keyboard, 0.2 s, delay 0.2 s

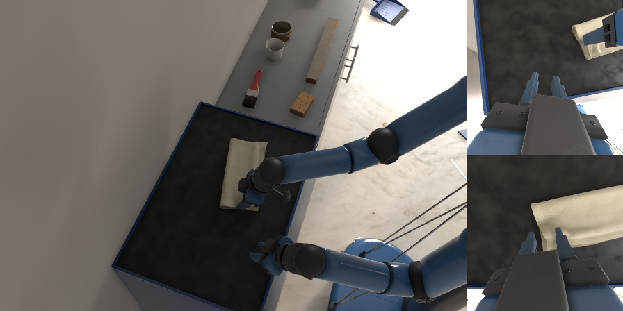R 26 1194 624, -32 94 14, 15 -9 98, 40. L 66 1158 435, -48 79 39, 62 0 78, 28. Camera 2212, 0 84 55, 100 0 0

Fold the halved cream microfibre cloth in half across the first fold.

-
